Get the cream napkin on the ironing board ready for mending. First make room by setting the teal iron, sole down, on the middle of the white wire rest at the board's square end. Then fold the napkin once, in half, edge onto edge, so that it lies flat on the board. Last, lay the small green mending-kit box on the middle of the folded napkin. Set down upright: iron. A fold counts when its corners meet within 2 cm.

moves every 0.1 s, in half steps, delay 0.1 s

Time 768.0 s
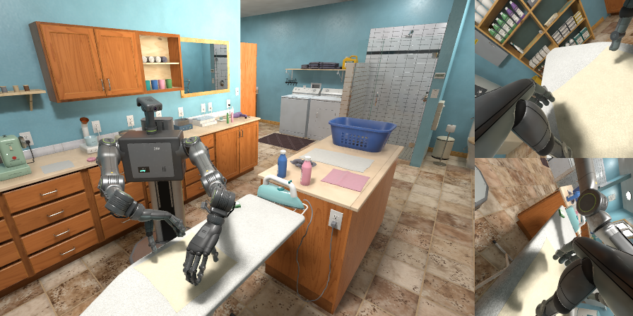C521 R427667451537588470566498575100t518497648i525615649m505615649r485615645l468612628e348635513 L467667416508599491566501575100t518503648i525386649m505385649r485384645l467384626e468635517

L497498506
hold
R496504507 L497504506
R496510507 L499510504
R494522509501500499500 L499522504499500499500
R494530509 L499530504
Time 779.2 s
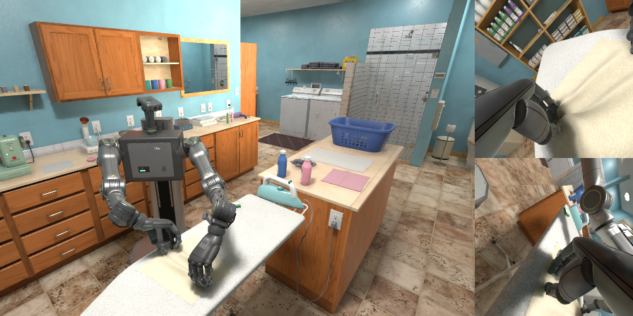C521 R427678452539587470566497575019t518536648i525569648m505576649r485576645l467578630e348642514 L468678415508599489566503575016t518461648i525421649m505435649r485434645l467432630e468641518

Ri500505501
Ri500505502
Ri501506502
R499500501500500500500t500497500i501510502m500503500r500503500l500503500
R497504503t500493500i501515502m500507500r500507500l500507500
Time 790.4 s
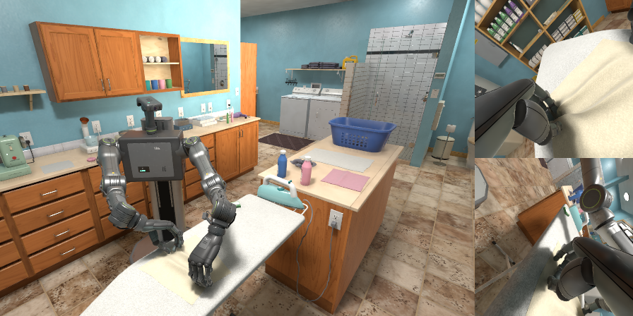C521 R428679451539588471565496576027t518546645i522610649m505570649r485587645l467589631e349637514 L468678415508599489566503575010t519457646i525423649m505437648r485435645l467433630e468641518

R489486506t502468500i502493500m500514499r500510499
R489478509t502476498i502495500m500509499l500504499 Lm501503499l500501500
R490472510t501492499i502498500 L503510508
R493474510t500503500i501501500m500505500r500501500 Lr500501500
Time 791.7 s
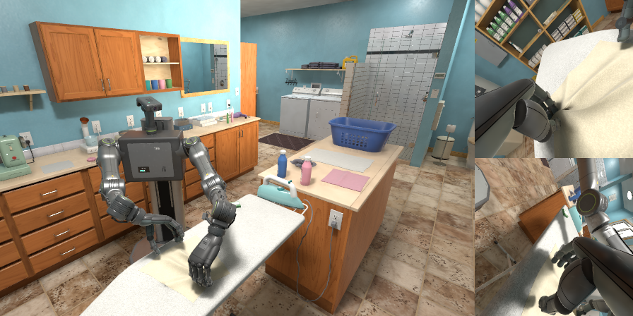C521 R426673452537588470566498575075t518509648i525602649m505602649r485603644l467605630e348641514 L468678415508599490566502575000t519451645i525429648m505438649r485437645l467435630e468641518

hold
L501508507
L501504507r500501500
L501496507
L500488508
L499474510t500492498
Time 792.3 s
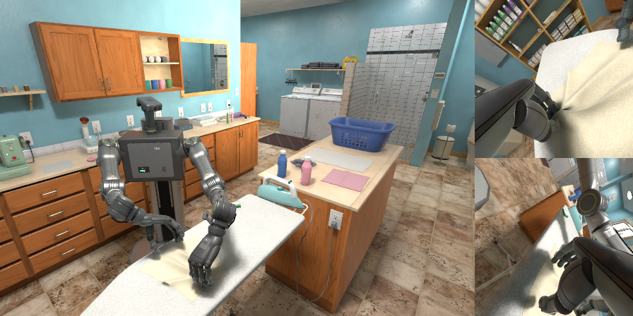C521 R426673452537588470566498575075t518509648i525602649m505602649r485603644l467605630e348641514 L468678415509599490566502575000t519452645i525430648m504438649r485438645l467435630e468641518

L493458510t500494498i500505499l500501500
L490444513499500499500t499498500i500502500m500504499
L487436513t499500500r500501500
R497498506 L486432514l500501500
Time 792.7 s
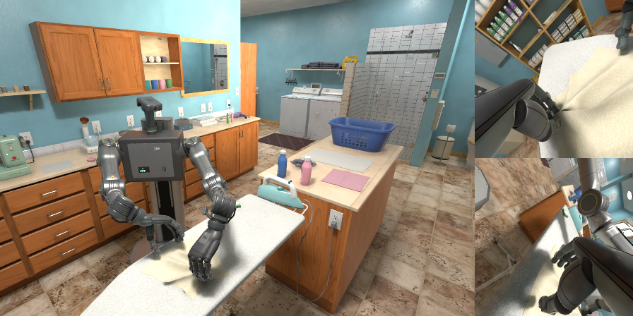C521 R426673452537588470566498575075t518509648i525602649m505602649r485603644l467605630e347642514 L468672416509599490566501575001t519453646i525430648m504438650r485438645l467436630e469640518

L483430514
L483432514r500501500l500501500
L485438513
R496496504 L489452511
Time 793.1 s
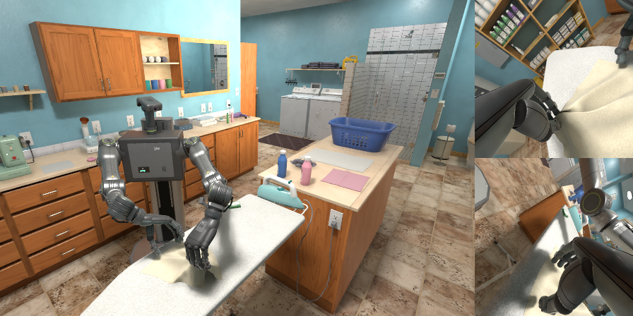C521 R426673452537588470566498575075t518509648i525602649m505602649r485603644l467605630e347642514 L466661417509599490566502575001t519454646i525431648m504439649r485439645l467437630e469637518

L492466511
L494478509
hold
hold
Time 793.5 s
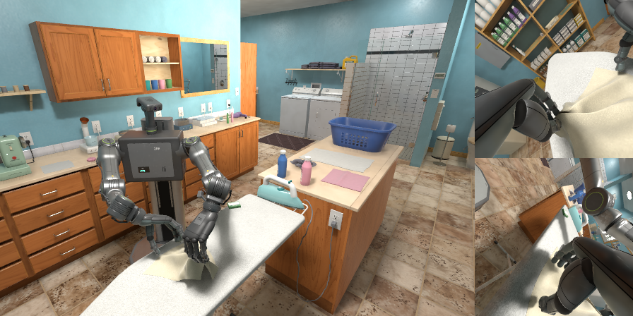C521 R426673452537588470566498575075t518509648i525602649m505602649r485603644l467605630e347641514 L465656418509599490566501575001t519454646i525431648m504439649r485440645l468437630e469635518

hold
hold
hold
hold
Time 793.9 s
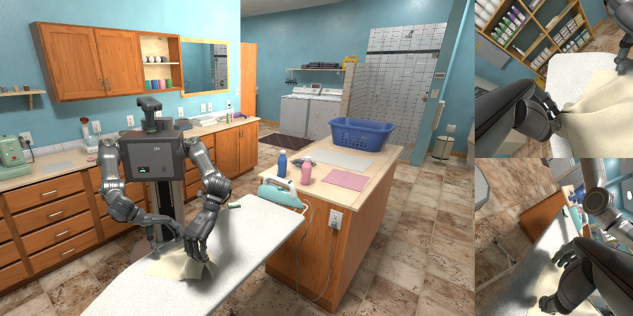C521 R426673452537588470566498575075t518509648i525602649m505602649r485603644l467605630e347641514 L464656418509599490566501575001t519454646i525431648m504439649r485440645l468437630e469634518

hold
R500500503500504500500t500499500i500502500m500502500r500502500
R506502500500508500500t500495500i500505500m500505500r500505500l500505499
R513508496500514500500t500493500i500507500m500507500r500507500l500507498
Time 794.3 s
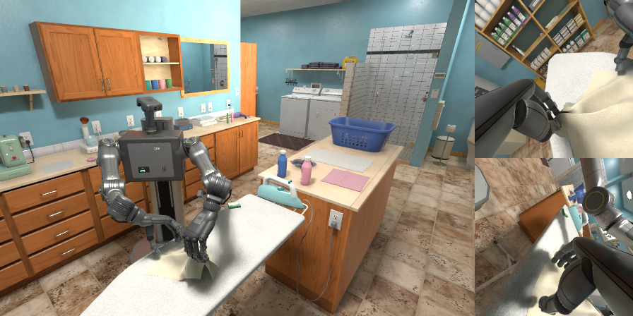C521 R426673452537588470566498575077t518509648i525603649m505603649r485604645l467605630e347641514 L464656418509599490566501575001t519454646i525431648m504439649r485440645l468437630e469634518

R517512491499516499500
R518514490499518499500
R515516490499516499500
R510514496499512499500
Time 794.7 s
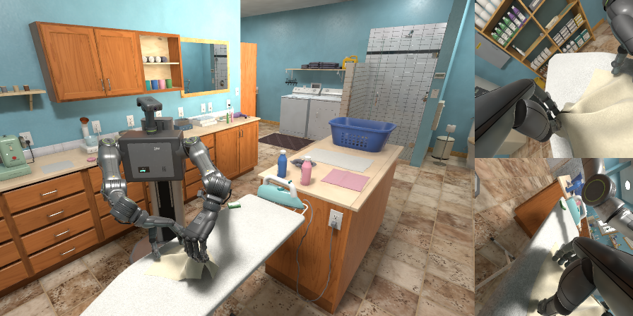C521 R430676449533588466574498568089t518502648i525609649m505609649r485610645l468611628e349642515 L465656418509599490566501575001t519454646i525431648m504439649r485440645l468437630e469634518

R506512500
hold
hold
R496498504500500500500
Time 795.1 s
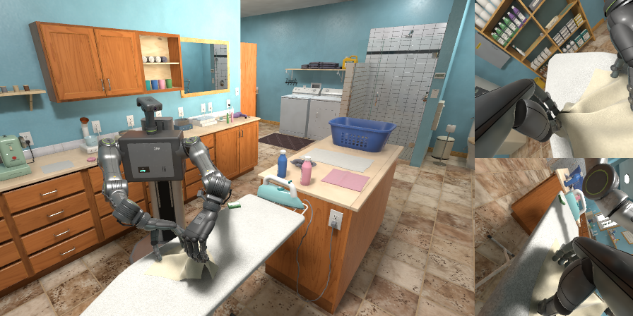C521 R431678449533588465576498565089t518502648i525609649m505609649r485610645l468611628e350643515 L464656418509599490566501575001t519454646i525431648m504439649r485440645l468437630e469634518

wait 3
R497498506
R497500506
R499502504
R499504504
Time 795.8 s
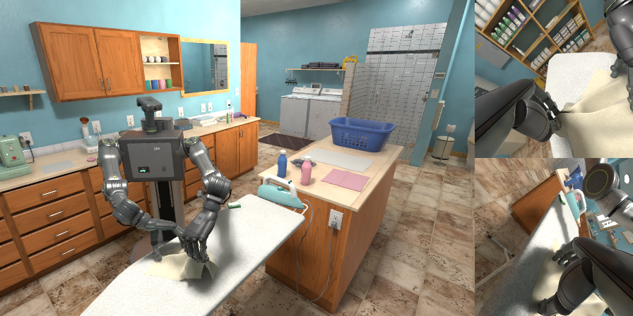C521 R431678449533588465576498565089t518502648i525609649m505609649r485610645l468611628e350643515 L464656418509599490566501575001t519454646i525431648m504439649r485440645l468437630e469634518

R499506501
hold
R497504503
hold
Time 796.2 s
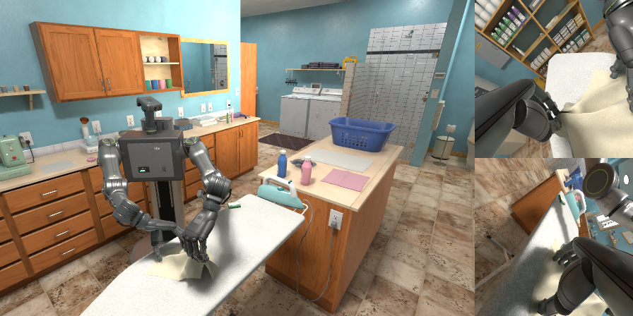C521 R431678448533588465575497566090t518502648i525610649m505609649r485610645l468611628e350641515 L464656419509599490566501575001t519454646i525431648m504439649r485440645l468437630e469634518

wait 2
R497504506500502500500
R499506504501502499500
R497508503
R497506503501500499500
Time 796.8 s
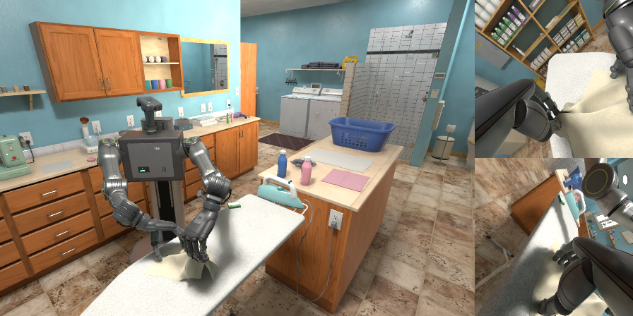C521 R431678448534588466576497565090t517502648i525610649m505609649r485610645l468611628e350641515 L464656418509599490566501575001t519454646i525431648m504439649r485440645l468437630e469634518

hold
hold
hold
R497508506t502500501
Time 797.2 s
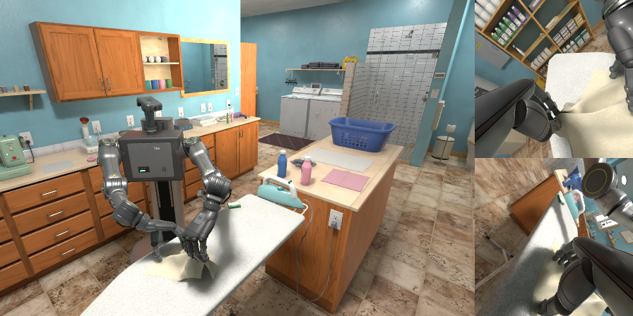C521 R431678448534588466576496565090t517502648i525610649m505609649r485610645l468611628e350640515 L464656419509599490566501575001t519454646i525431648m504439649r485440645l468437630e469634518

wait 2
R496508504
Rt502501500i500498500m500499500r500497500l500499500
Rt502506500i500496500m500498500r500494500l500496501
R494508506t502509501i500495501m500497500 L494498503
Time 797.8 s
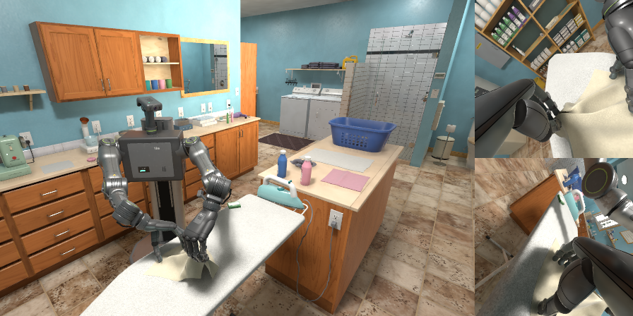C521 R431678448534588466576496565090t517502648i525610649m505609649r485610645l468610629e350640515 L464656419509599490566501575001t519454646i525431648m504439649r485440645l468437630e469634518

R492506509504502501500r500496500l499500500 L493498504
R489506514507504504500t502506501l499502499 L486498509
R486506517509506508500t502502500i501497500 L482496513
R482506521511506511500t503499500r500499500 L476496516
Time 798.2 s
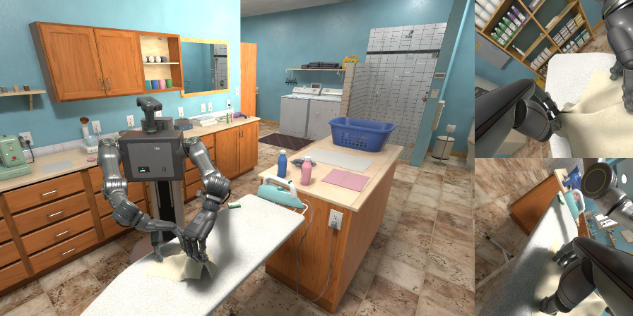C521 R431678448533588467576496565083t515507649i524608650m505607649r485604645l468602631e350641515 L464656419509599490566501575001t519454646i525431648m504439649r485440645l468437630e469635518

R478506523514506514500 L472494517
R475506523516508515500t503498500r500499500l499503499 L469496517
R475506523519508515500t503498500 L469496517
R475506523519510515500t503498500i501499500 L469496517
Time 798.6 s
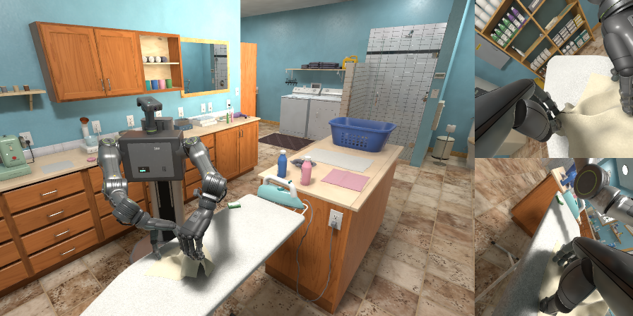C521 R428678451526592471579497562083t515506649i523607649m505606649r485603645l469601631e350641515 L460655421509599490566501575001t519454646i525431648m504439649r485440645l468437630e469639518

R475506523519510515500t503498500 L469496517
R476506522517510514500 L472496517
R478506520516508513500i502499500 L475496514
R482506519513506510500t504499500 L482496510
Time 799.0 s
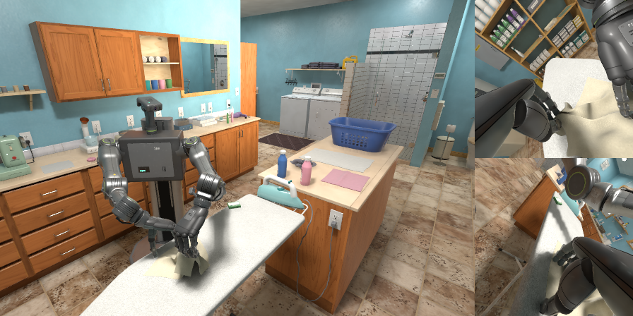C521 R424678454516597480583498556086t514503648i523608649m505606649r485603645l469600632e350639515 L455655424509599490566501575001t519454646i525431648m504439649r485440645l468437630e468643519

R486506514510504507500 L486496509
hold
R492506509
Rr500499500
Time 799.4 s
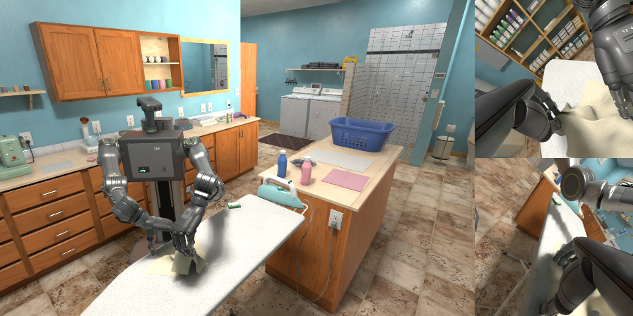C521 R423678456512598484584498554087t515502648i524608649m505606649r485603645l469600632e350638514 L453655424509599490566501575001t519454646i525431648m504439649r485440645l468437630e468644519

hold
L496498501
hold
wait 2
L497498500
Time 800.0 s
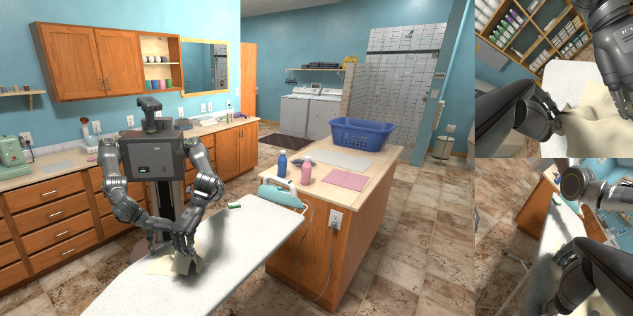C521 R422678456512598485584498554087t515502648i524608649m505606649r485602645l469600632e350638514 L453655424509599490566501575001t519454646i525431648m504439649r485440645l468437630e467644519

hold
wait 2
R494502506
R494496506501502501500
R490490502503508500500
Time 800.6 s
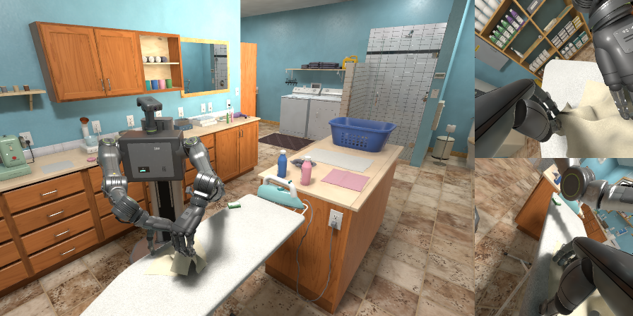C521 R422678456512598485584498554087t515502648i524608649m505606649r485602645l469600632e350637514 L453655424509599490566501575001t519454646i525431648m504439649r485440645l468437630e467644518

R484484496504514501500
R477480489504524501500t501500500i500502500m500503500r500509500l499512496
R473482482506532503500
R474486483506532503500
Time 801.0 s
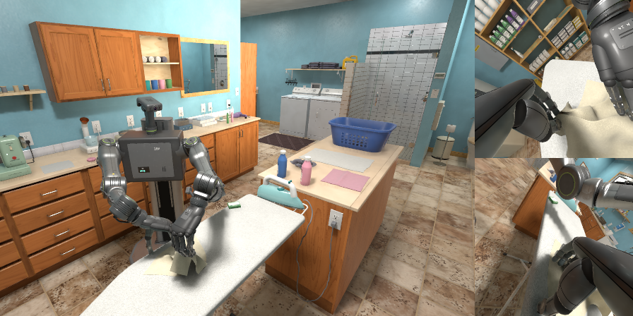C521 R421677454510598486587498549087t518502648i525607649m505607649r485604645l469602631e349638514 L453655424509599490566501575001t519454646i525431648m504439649r485440645l468437630e467644518

R480492489
Rl499504499
hold
R497498506500502500500
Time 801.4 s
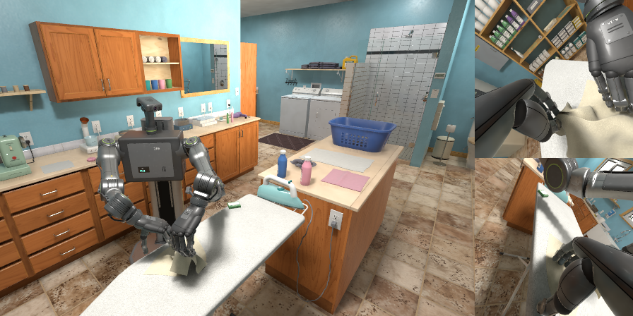C521 R418675452507599487593498536089t518502648i525609649m505609649r485611645l468609629e347641513 L453655424509599490566501575001t519454646i525431648m504439649r485440645l468437630e467644518

hold
hold
hold
hold
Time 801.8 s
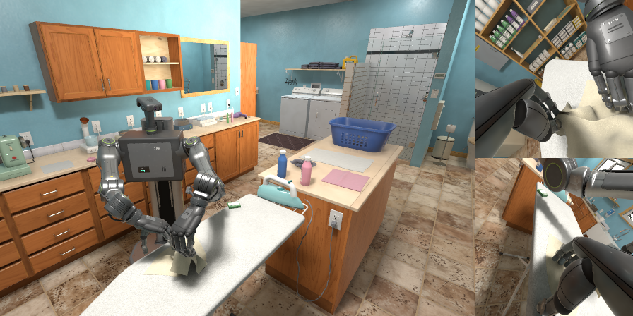C521 R418675452507599487594498535089t518502648i525609649m505609649r485611645l467612628e347642513 L453655424509599490566501575001t519454646i525431648m504439649r485440645l468437630e467644519

R496500504
R497504503
R497506503
R497508503
R497508503
R497510503
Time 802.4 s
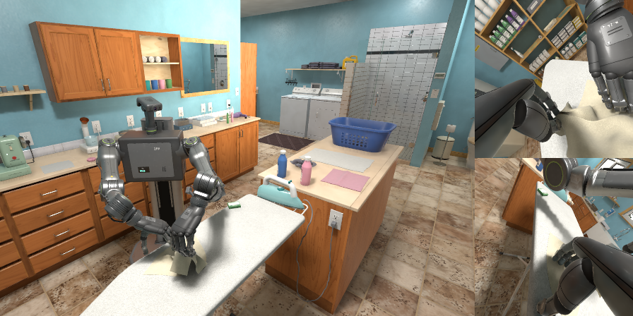C521 R418677452507599487594498535089t518502648i525609649m505609649r485611645l467612628e347642513 L453655424509599490566501575001t519454646i525431648m504439649r485440645l468437630e467644518

hold
hold
hold
R494494503500502500500
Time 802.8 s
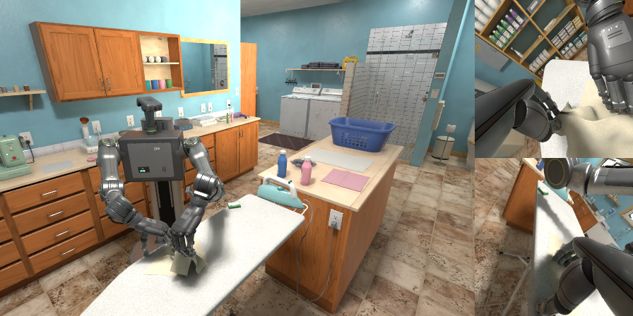C521 R418678451507599487594498535089t518502648i525609649m505609649r485611645l467612628e347642513 L453655424509599490566501575001t519454646i525431648m504439649r485440645l468437630e467644518

R493488501500506500500
R487482496501514501500
R481478490504520501500
R474478483506530503500
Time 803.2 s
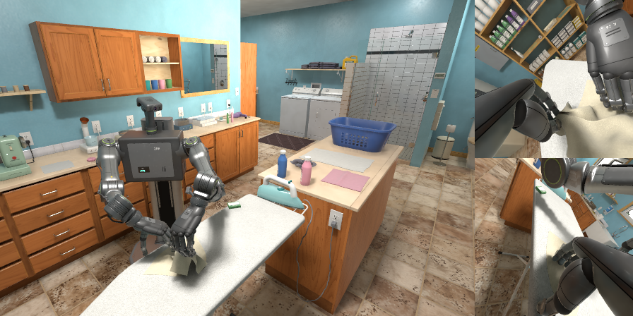C521 R417676450505599488596498529089t518502648i525609649m505609649r485611645l467612628e346642513 L453655424509599490566501575001t519454646i525431648m504439649r485440645l468437630e467644518

R471480478509536503500
R469486475507540504500
R466492472509542503500
R467500474507542504500
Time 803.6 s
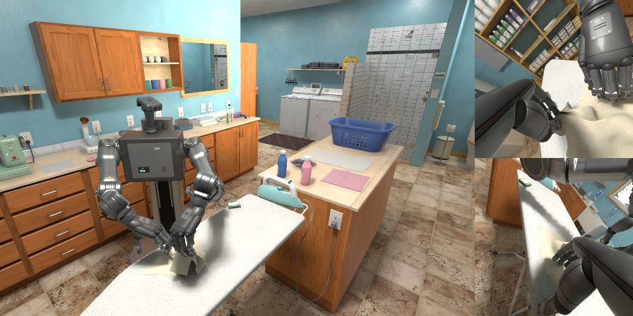C521 R412674446501600492600500508089t518502648i525609649m505609649r485611645l467612628e343643512 L453655424509599490566501575001t519454646i525431648m504439649r485440645l468437630e467644518

R470506476506538503500
R476512482506530503500
R481516487504522501500
R487516493501514501500
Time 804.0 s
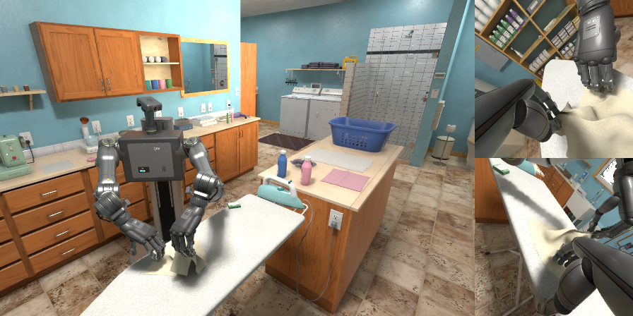C521 R408675442498600495600501491089t518502648i525609649m505609649r485611645l467612628e341645512 L453655424509599490566501575001t519454646i525431648m504439649r485440645l468437630e467644518

R491512497
R496506501
hold
R497498506500500500500
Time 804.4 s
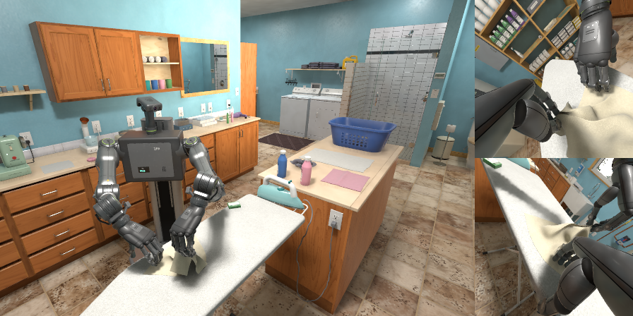C521 R407678441498600496599502486089t518502648i525609649m505609649r485611645l467612628e341647512 L453655424509599490566501575001t519454646i525431648m504439649r485440645l468437630e467644519

hold
hold
R497498503
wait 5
R499496504
hold
hold
R499498504
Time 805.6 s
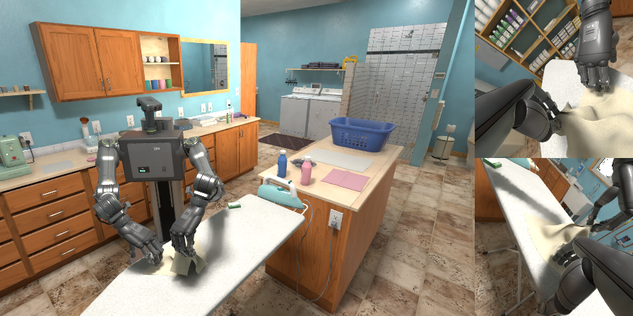C521 R407677441497600496599502486089t518502648i525609649m505609649r485611645l467612628e341647512 L453655424509599490566501575001t519454646i525431648m504439649r485440645l468437630e467644519

R497502503
R497506503
R497508503
R497510503
R497510503
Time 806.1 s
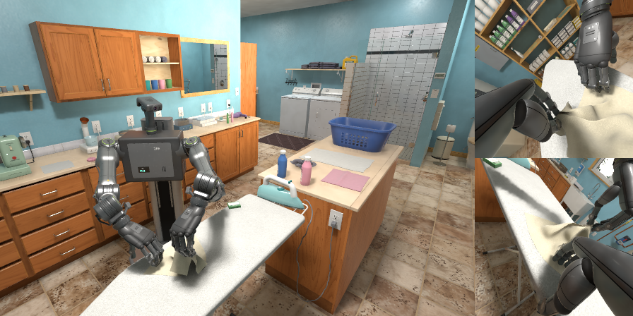C521 R407678441498600496599502486089t518502648i525609649m505609649r485611645l467612628e341647512 L453655424509599490566501575001t519454646i525431648m504439649r485440645l468437630e467644519

Rm500501500
hold
Ri500501500
hold
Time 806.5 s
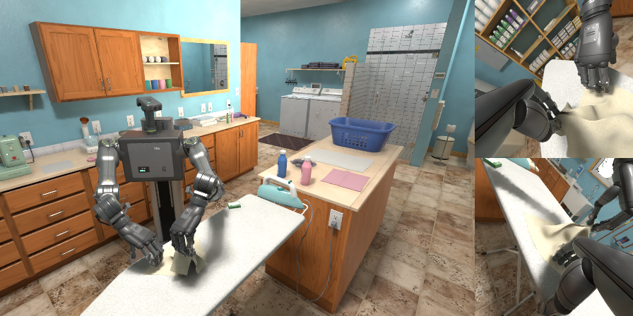C521 R407678441499600496599501486089t518502648i525609649m505609649r485611645l467612628e341648512 L453655424509599490566501575001t519454646i525431648m504439649r485440645l468437630e467644518

hold
R496508504m500502501
R493508507
R490508510
R486508514i500501501
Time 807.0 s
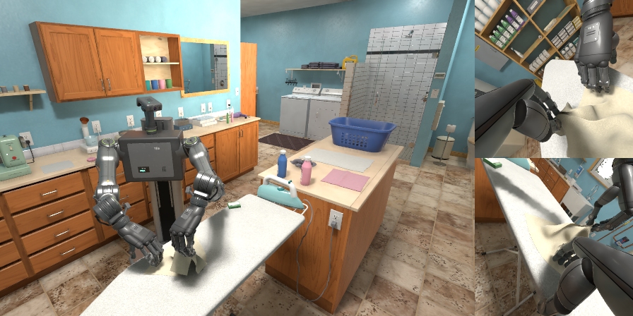C521 R407678441499600495599500486090t518502648i525610649m505610649r485611645l467612628e340648512 L453655424509599490566501575001t519454646i525431648m504439649r485440645l468437630e467644518

R482508519
R476508524
R473508527i500498500
R472508529m502496500
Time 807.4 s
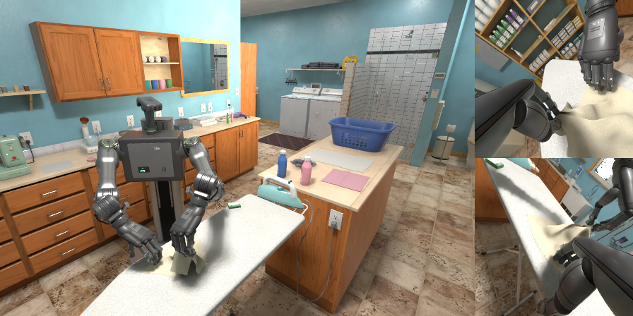C521 R405678443499600495599500486093t518502648i525612650m504614649r485611645l467612628e339653513 L453655424509599490566501575001t519454646i525431648m504439649r485440645l468437630e467644518

R473508527i500497500m502495500
R472508526m502494500
R473508524i501496500m501494501
R475508523m501494501
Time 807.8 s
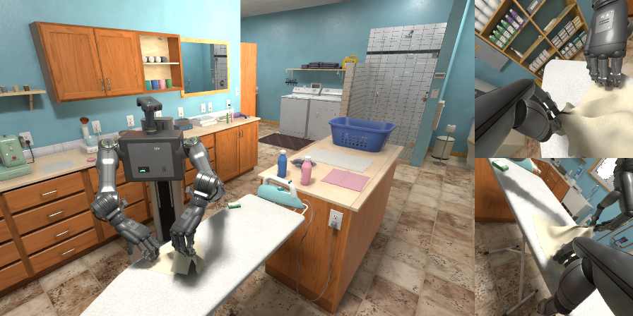C521 R401679447499600495599500486092t518502648i524612649m505612649r485611645l467612628e337660515 L453655424509599490566501575001t519454646i525431648m504439649r485440645l468437630e467644518

R478508520i501496500
R482508516
R486508511i500497500m501494500
hold
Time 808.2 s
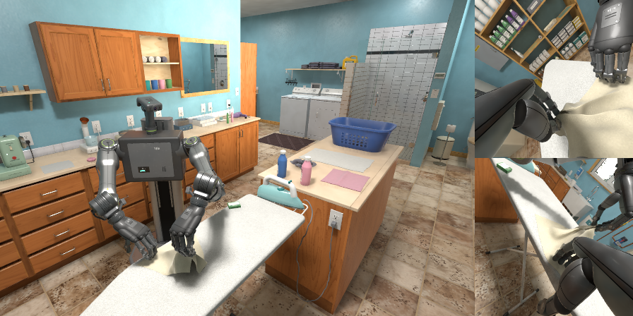C521 R399679450500600495599500486091t518502648i525610649m505611649r485611645l467612628e335664516 L453655424509599490566501575001t519454646i525431648m504439649r485440645l468437630e467644518

hold
R493508504
hold
Ri501496501
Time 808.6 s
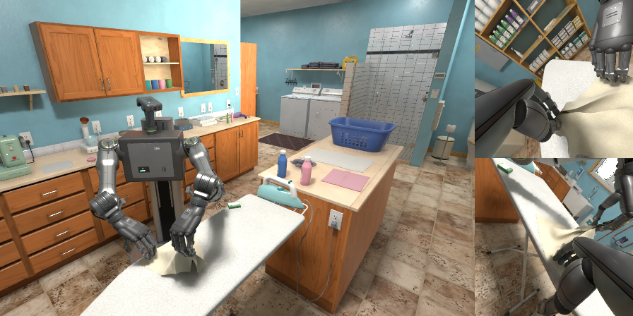C521 R398679450499600495599500486090t518502648i525610649m505609649r485611645l467612628e335664516 L453655424509599490566501575001t519454646i525431648m504439649r485440645l468437630e467644518

Rm501496501
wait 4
R497498503501498501500t500499500i501497501m500498501r500501500l500501500
R496496504501496504500t500498500i501498501m500500501r500502500l500502499
R503490506501492504500i501499501
R513482507500484503500i501500500m500501500
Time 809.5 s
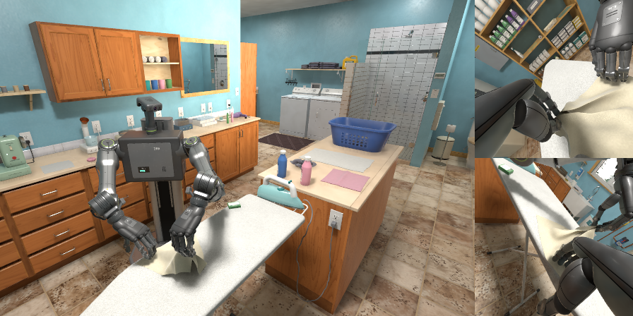C521 R398678450499600495599500487090t518501648i526608650m505609650r485612645l468611628e335664516 L453655424509599490566501575001t519454646i525431648m504439649r485440645l468437630e467644518

R533478510497476500500i500502500
R547476512496468499500i499503499m500502499
R561482515496462499500m500502499
R567486515494458497500
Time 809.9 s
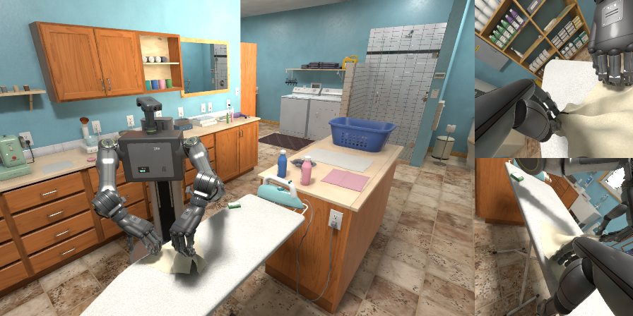C521 R404675451499600494600501501092t518500648i525610650m505610649r485612645l468611628e338658514 L453655424509599490566501575001t519454646i525431648m504439649r485440645l468437630e467644519

R569492515494456497500
R567498515494458497500
R561506515494460497500
R553514515494466497500
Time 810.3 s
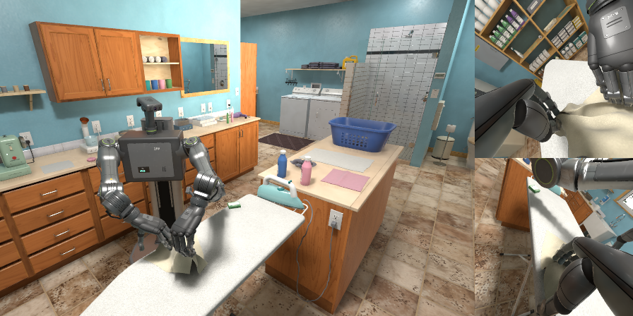C521 R416675453502600492597500525093t518500648i525612649m505611649r485612645l468611628e345646514 L453655424509599490566501575001t519454646i525431648m504439649r485440645l468437630e467644519

R538518512496474496500
R526520511497482497500
R511516508497490497500
R503512508
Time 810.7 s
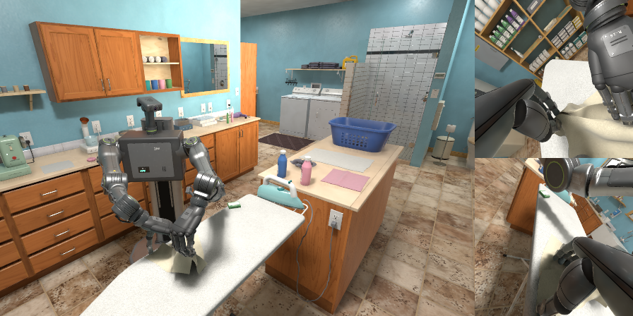C521 R423678454504599491592500539093t518500648i525611649m505611649r485612645l468611628e351633514 L453655424509599490566501575001t519454646i525431648m504439649r485440645l468437630e467644518

R497506509499498499500
R496506507
hold
Rt499500500
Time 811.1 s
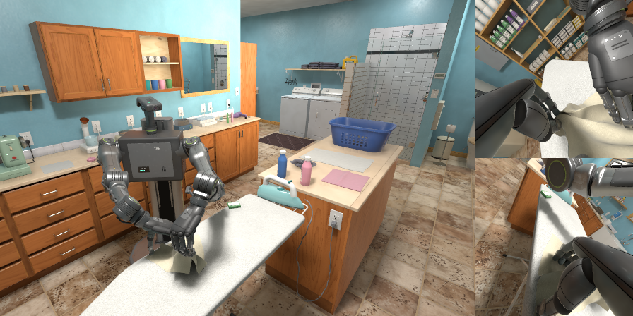C521 R423678454505599490591499541094t519500648i525611649m505611649r485612645l468611628e352630515 L452655424509599490566501575001t519454646i525431648m504439649r485440645l468437630e467644518

hold
Ri500501500
hold
R494506509499500499500
R494506509497500497500t498501500
R494508509i500502500
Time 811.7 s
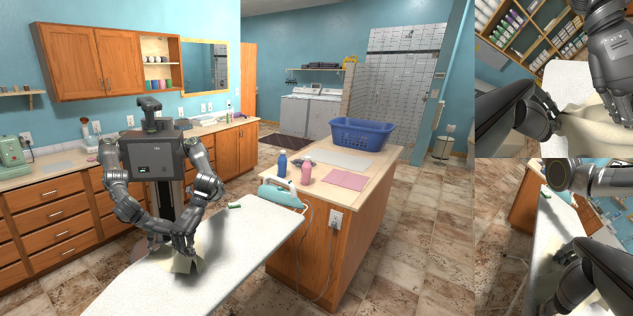C521 R423678454505599490591499541094t519499648i525611649m505611649r485612645l468611628e353630515 L453655424509599490566501575001t519454646i525431648m504439649r485440645l468437630e467644518

hold
Rt498501500
hold
hold
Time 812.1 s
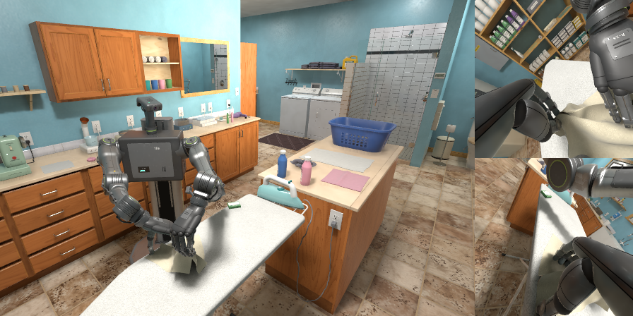C521 R423678454506599489591499540094t518499648i525612649m505611649r485612645l468611628e352634515 L453655424509599490566501575001t519454646i525431648m504439649r485440645l468437630e467644518

hold
Ri501501500
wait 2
Rt498498500i501504500m500503500r500502500l499505498
R494506506500500497500t498494500i501508499m500506500r500506500l499507497
R494506506501500496500t498490499i501511499m500509500r500509500l499508496
R492508503t499486497i500510499m500511500r500508500l499509496
R487508502t500486496i500504500r500507500
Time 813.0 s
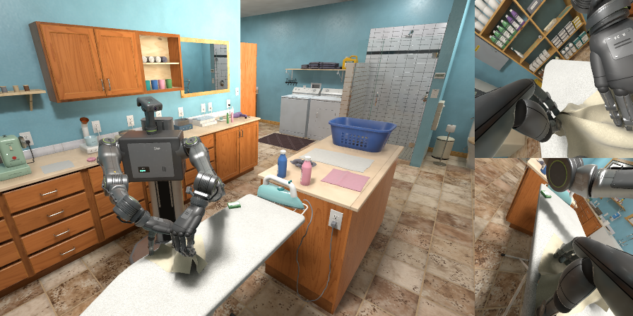C521 R424679454507599488591498541108t516494648i526621649m505619649r485620645l467617626e351635515 L453655424509599490566501575001t519454646i525431648m504439649r485440645l468437630e467644518

R484506502t501488496i499502500
R484506502i499500500l500503498 L497498503
R486506500t502497499l500502499
R486506500t502501500i500498500
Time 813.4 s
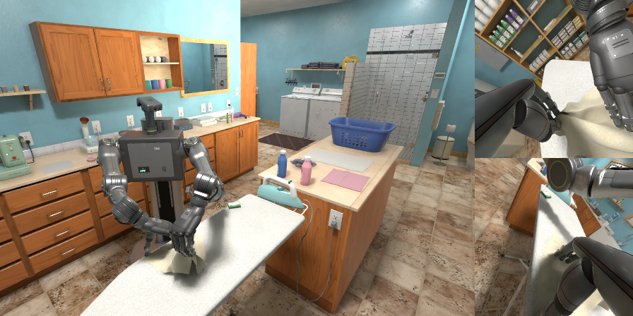C521 R423679454508599489591497541114t516483644i525626648m505625649r485625645l467621624e351636514 L453655424509599490566501575001t519454647i525431648m504439649r485440645l468437630e467644518

R486506500t503503501i500498501
R484506499t502505502
R484508499t503506502i500497501
R486508500t502506502
